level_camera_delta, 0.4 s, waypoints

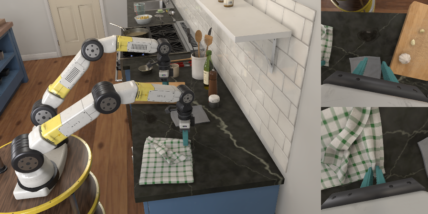R 57 923 1197, 0 100 0, 9 0 100, 12. L -26 802 1491, 0 100 0, 11 0 99, 49. Camera 939, -4 51 86, 100 7 0

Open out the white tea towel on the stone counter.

R500501500500500500495 L500500500
